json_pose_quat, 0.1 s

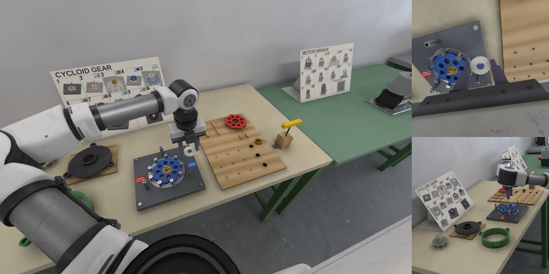R 629 -103 77, 0 -1 -100, 0 -100 1, 44. Base. Camera 246 -27 535, 66 -24 -72, -34 -94 0
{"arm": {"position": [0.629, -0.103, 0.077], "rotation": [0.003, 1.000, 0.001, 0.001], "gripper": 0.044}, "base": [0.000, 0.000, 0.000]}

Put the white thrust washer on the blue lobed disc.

{"arm": {"position": [0.619, -0.050, 0.076], "rotation": [0.001, 1.000, 0.001, -0.001], "gripper": 0.034}}
